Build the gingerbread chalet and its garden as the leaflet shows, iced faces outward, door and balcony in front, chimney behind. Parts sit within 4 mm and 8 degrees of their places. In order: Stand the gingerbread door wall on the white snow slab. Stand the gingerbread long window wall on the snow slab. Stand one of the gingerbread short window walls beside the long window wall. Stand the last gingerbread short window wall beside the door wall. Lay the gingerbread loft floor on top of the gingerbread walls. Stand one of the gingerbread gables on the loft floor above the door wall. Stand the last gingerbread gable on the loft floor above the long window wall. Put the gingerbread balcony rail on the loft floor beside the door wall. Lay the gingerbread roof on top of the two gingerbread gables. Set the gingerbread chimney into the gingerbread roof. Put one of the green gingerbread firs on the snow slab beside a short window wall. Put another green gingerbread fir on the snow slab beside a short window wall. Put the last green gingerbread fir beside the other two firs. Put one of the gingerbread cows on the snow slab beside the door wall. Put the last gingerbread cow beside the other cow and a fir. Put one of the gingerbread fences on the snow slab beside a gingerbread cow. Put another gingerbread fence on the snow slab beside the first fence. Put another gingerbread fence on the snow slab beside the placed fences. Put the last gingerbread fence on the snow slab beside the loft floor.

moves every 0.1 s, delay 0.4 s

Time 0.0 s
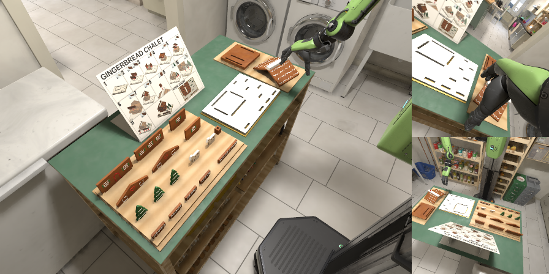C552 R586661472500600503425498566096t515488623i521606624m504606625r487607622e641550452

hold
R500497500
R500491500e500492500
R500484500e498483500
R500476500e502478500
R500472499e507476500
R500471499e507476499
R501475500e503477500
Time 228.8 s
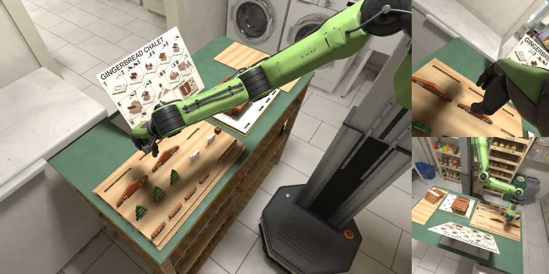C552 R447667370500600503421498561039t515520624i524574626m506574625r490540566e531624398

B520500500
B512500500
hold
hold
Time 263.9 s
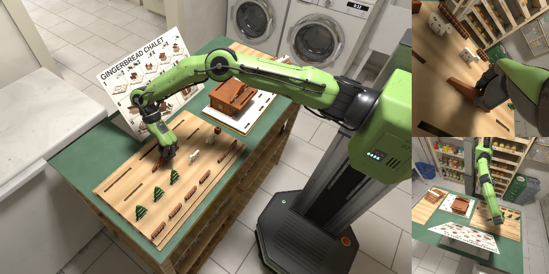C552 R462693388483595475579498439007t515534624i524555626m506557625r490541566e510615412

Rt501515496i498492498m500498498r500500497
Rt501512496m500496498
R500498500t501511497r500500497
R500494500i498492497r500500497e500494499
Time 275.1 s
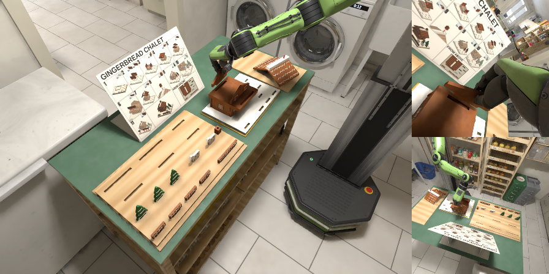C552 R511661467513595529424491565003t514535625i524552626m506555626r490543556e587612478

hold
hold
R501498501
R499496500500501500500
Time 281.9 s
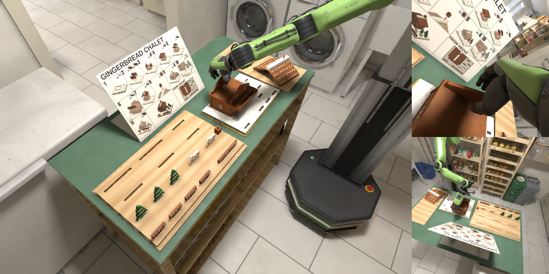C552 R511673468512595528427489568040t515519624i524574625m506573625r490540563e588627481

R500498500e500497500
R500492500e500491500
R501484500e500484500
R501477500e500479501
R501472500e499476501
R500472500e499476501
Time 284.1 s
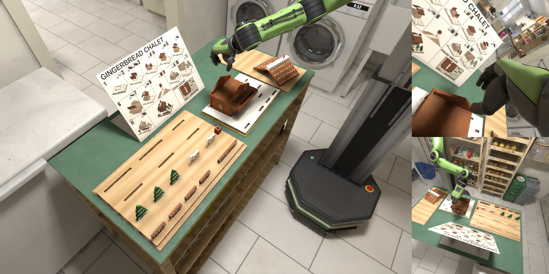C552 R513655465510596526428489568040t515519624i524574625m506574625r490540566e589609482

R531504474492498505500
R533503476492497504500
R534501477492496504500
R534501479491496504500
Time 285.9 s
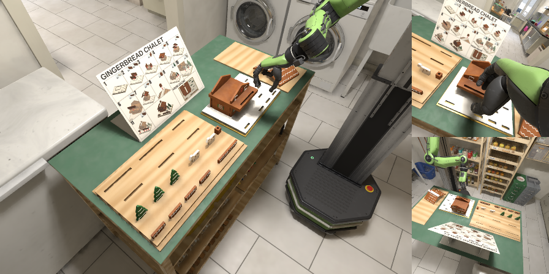C552 R550656437489599489421498561040t515519624i524574625m506574625r490540566e611621496

R498502497 B542500500
B552500500
B558500500
B559500500
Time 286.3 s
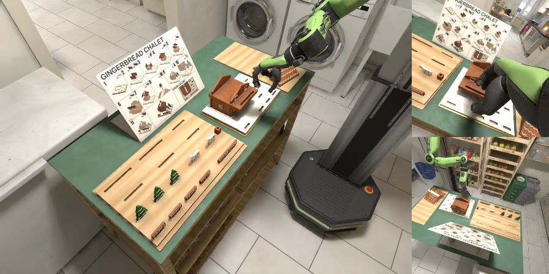C552 R549656435489599489421498561040t515519624i524574625m506574625r490540566e609621494

B556500500
B548500499
B536500499
B523500500
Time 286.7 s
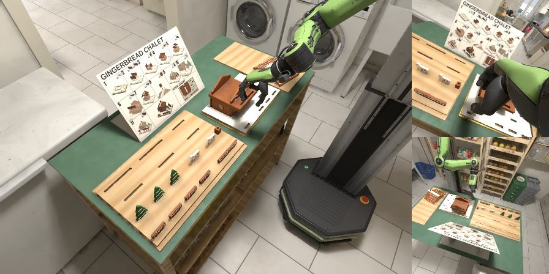C552 R534657417489599489421498561040t515519624i524574625m506574625r490540566e597621478

hold
hold
hold
hold
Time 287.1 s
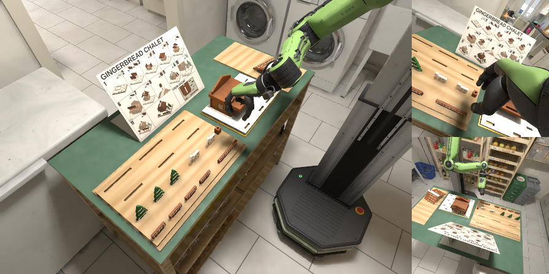C552 R522657402490599490421498561040t515519624i524574625m506574625r490540566e584621461

hold
hold
R500503500
R501508501e500508500
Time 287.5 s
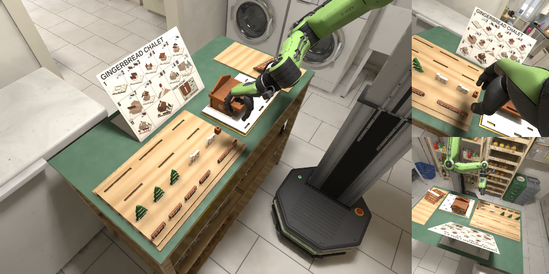C552 R522656402489599489421498561040t515519624i524574625m506574625r490540566e582621460

R501515501e500517500
R500522499e500522500
R500527498e502524499
R500528499e502524500
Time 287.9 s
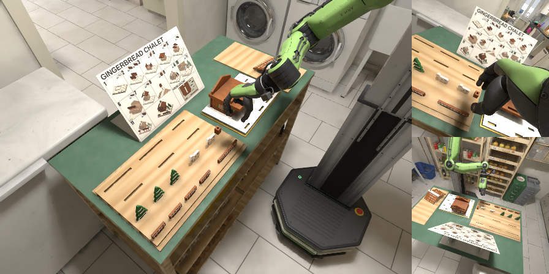C552 R522657402489599489421498561040t515519624i524574625m506574625r490540566e582621460

R501525500e501523500
R501523500e500522500
R501522499e500522500
R500523499e500523500
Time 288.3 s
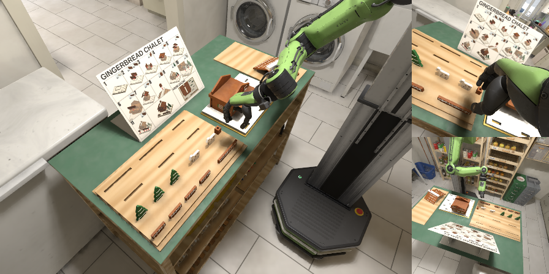C552 R522668402490599489421499561040t515519624i524574625m506574625r490540566e583629460

R500523499e500522500
R500520499e499522500
R501514500e498519499
R501507500
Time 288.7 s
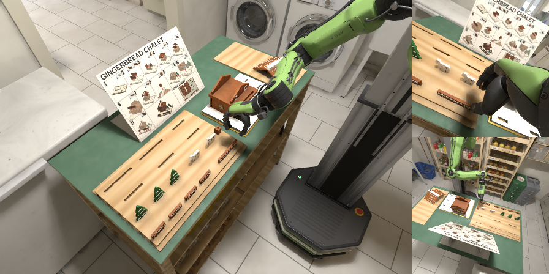C552 R522678402490599489421499561040t515519624i524574625m506574625r490540566e583639460

hold
hold
R500500500
hold
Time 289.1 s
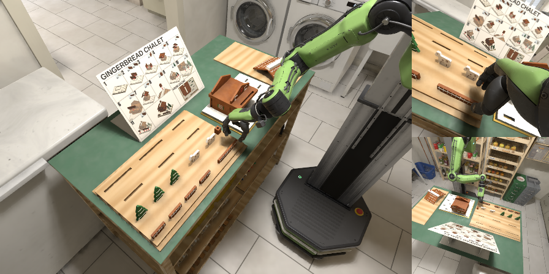C552 R522685402489599489421498561040t515519624i524574625m506574625r490540566e582649460

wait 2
R501501500
R501501501
R502501502
R502501502
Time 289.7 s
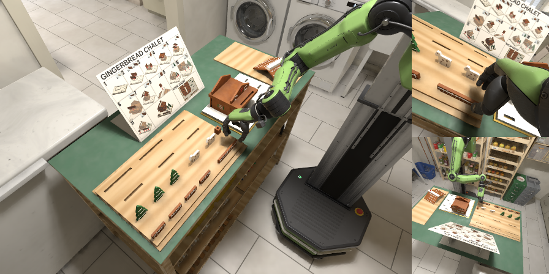C552 R522685402489599489421498561040t515519624i524574625m506574625r490540566e582649460

hold
hold
R500500500
hold
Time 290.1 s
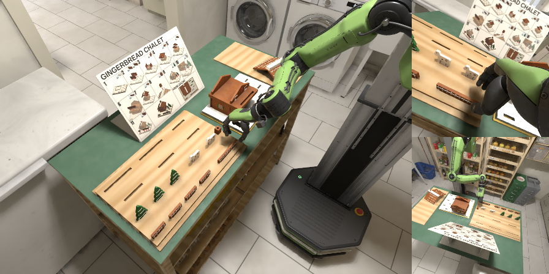C552 R522686402489599489421498561040t515519624i524574625m506574625r490540566e583649460

hold
R500502500
R500507500e500508499
R501515500e500517499
R501521500e500522499
R500520500e500521499
R500515499e500516499
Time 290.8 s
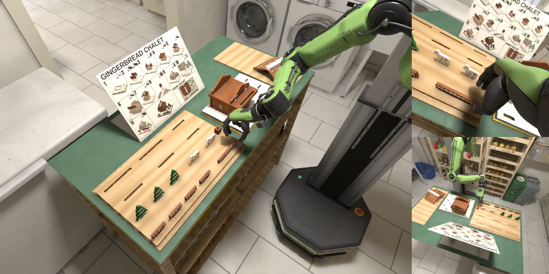C552 R522686402489599489421498561040t515519624i524574625m506574625r490540566e583649461

R500507499
hold
hold
Rt500505500i500496500m500495500
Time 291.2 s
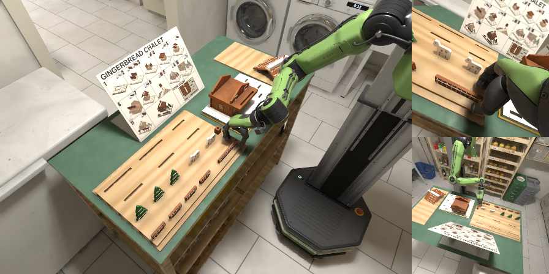C552 R523695403489599489421498562040t515519624i524574625m506574625r490540566e583657461

hold
Rt500505500i500496500m500495500
Rt500504500i500496500m500495500
Rt500504500m500495500
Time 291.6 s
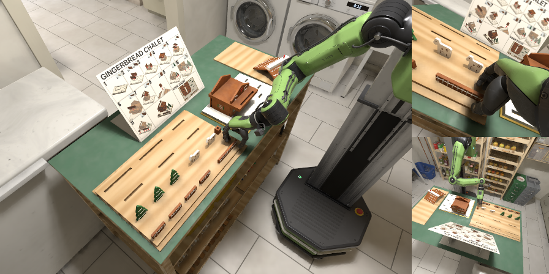C552 R523696402489599489421498561039t515520624i524574625m506574625r490540566e583659461

Rt500504500i500496500m500495500
Rt500504500i500496500m500495500
Rt500504500m500495500
Rt500504500i500496500m500495500
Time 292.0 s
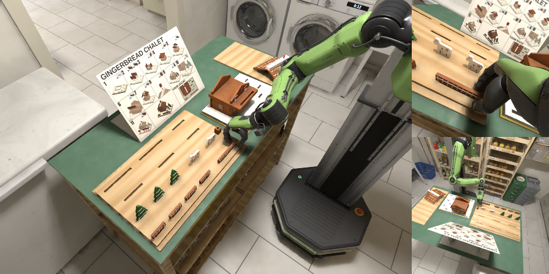C552 R523696402489599489421498561027t515526624i524569625m506567625r490540566e583659461

Rt500504500i500496500m500495500
Rt500504500i500496500m500494500
Rt500504500i500496500m500494500
Rt500504500i500496500m500494499
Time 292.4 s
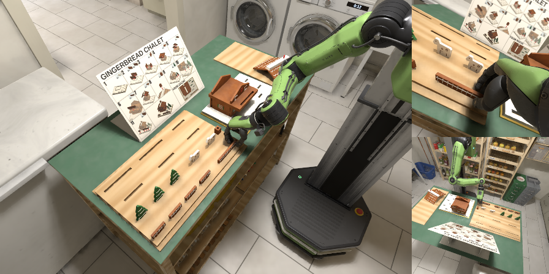C552 R523696402489599489421498561017t515531624i524564625m506560626r490540566e583659461

Rt499500500i500496500m500499499
Ri500496500
Ri500496500
Ri500496500
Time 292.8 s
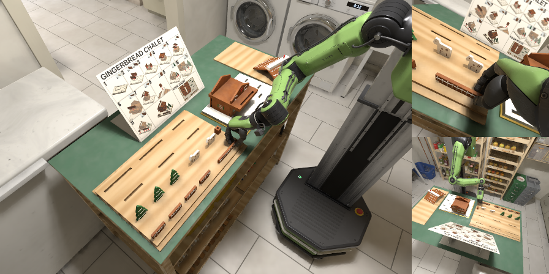C552 R523696402489599489421498561008t515534625i524560625m506555626r490540566e583659461

Ri500495500
Rt500505499i499500500m500498500
R500498500t501510497i499498498m500496498r500500498
R500494500t501513496i498497498m499495498r500500497e500494499
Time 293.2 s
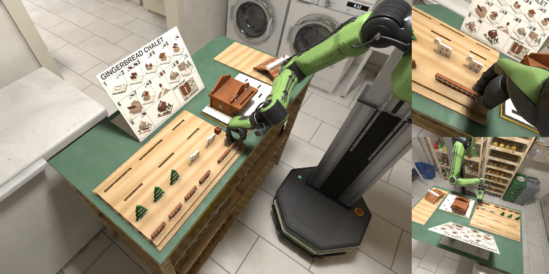C552 R523696402489599489421498561006t515533625i524555625m506555625r490540566e583659461

R500487500t501511497e500487499
R500480500i499495498r500500497e500481499
R501475500i499494498m500494497r500500497e499478499
R500472500e498477499
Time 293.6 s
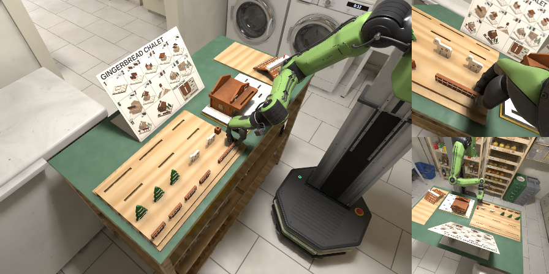C552 R523695402489599489421498562004t515535624i524555625m507554625r490540565e583659461

R500474500r500501497e498477499
R500477501e500478500
R500477501500500499500e500478500
R500477501r500501498e500478499
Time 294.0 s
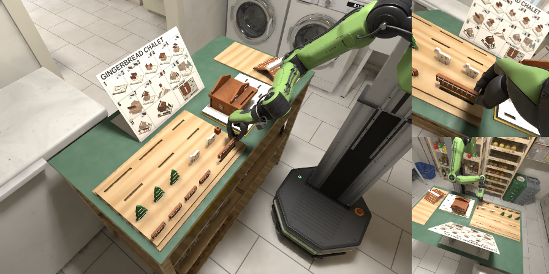C552 R523686402489599490421498562004t515536624i523555625m506554625r490540561e583651461

R500477500e500478500
R500477500e500478500
R500477500r500501499e500478500
R500477500e500478501
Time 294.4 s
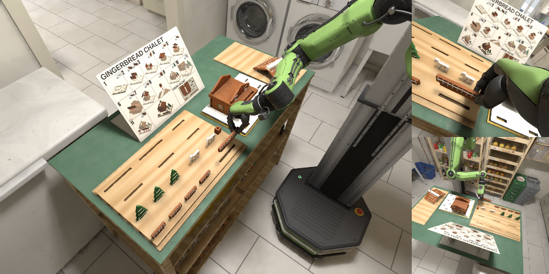C552 R522675402489599490421497562003t515536624i523554625m506554625r490541558e582641461

R500480500e501478501
R500486501e502481501
R501493501
hold
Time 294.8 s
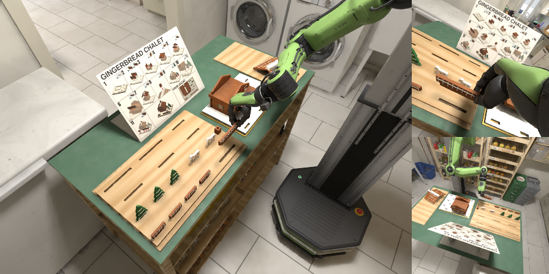C552 R523666402489599490421498562003t515536624i523554625m506554625r490543556e582631460

R500499499
hold
hold
R496499499499500501500
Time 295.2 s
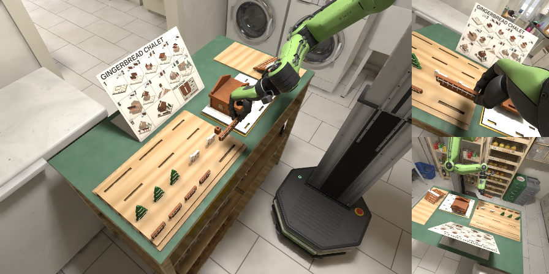C552 R523661403490599490421498562003t515536624i523554625m506554625r490543556e583624461

R491500499499500502500
R485501499499501502500
R481502499498501503500
R475503501499500504500
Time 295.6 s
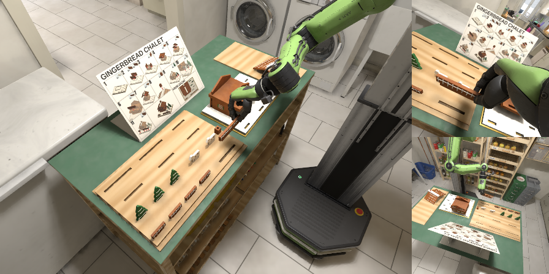C552 R522661402489599490421498562003t515536624i523554625m506554625r490543556e583624460

R471504503500499504500
R473503504501498503500
R478501504501498503500
R484500504501498502500
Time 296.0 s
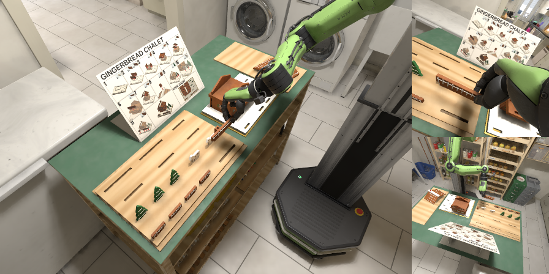C552 R515661402486598488422496562003t515536624i523554625m506554625r490543556e581623459

R489499504501498502500
R494498502
hold
hold
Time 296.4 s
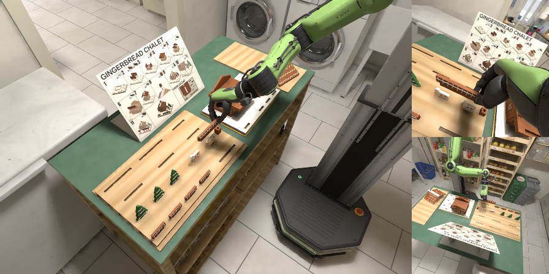C552 R504663403482598488421492560003t515536624i523554625m506554625r490543556e577621458

Rt500509497i499495498
B499500500
B494500500
B483500500
B470500500
